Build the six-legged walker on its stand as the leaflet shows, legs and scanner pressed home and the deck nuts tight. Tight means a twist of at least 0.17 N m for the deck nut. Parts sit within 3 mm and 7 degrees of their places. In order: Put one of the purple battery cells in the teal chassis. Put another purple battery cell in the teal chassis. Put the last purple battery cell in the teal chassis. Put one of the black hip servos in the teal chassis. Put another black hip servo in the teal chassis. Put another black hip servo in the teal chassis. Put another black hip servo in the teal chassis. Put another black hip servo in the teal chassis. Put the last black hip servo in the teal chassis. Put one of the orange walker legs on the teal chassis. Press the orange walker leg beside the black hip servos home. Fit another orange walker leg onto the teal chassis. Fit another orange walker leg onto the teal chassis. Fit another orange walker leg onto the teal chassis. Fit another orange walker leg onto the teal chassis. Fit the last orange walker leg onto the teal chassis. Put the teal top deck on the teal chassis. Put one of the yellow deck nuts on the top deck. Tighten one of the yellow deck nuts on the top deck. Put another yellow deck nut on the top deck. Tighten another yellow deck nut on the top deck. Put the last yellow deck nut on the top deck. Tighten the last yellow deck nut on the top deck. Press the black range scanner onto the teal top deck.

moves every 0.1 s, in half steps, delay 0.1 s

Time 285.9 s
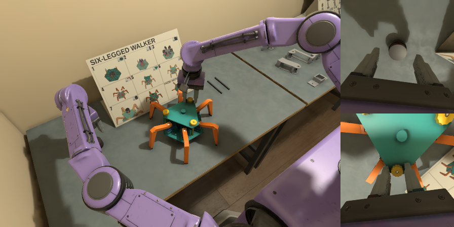C550 R516651394502600499400502507032e587564367 L419668361501600500562500578074e462613289

R500500500497358501500
R500500500497356501500e522530540
R501500498497356501500
R500500500497356501500
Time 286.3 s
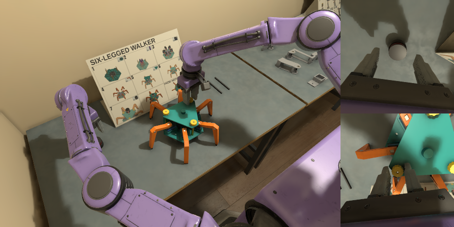C550 R515651394502600499430501428032e591568375 L419668361501600500562500578074e463613289

R502500501497356501500e518538534
R500500500497356501500
R500500500497358501500
R500500500497358501500e512540527
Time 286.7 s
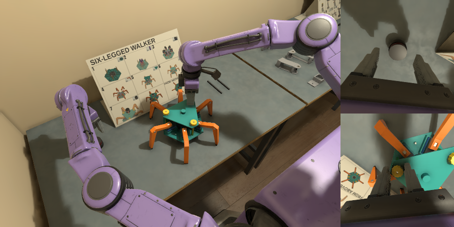C550 R516651394502600499510499401032e595575381 L419668361501600500562500578074e463613289

R500500500497358501500
R500500500497356501500
R500500500497356501500e510542520
R500502500497356501500
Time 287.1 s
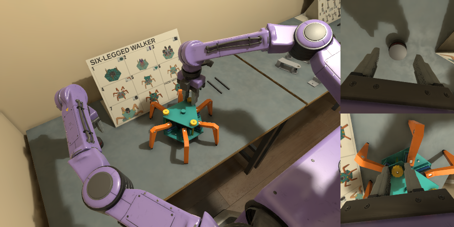C550 R516651394502600499582498443032e597581385 L419668361501600500562500578074e463613289

R500500500497358501500
R500500500497358501500e505542515
R500500500497364501500
R500500500497404501500
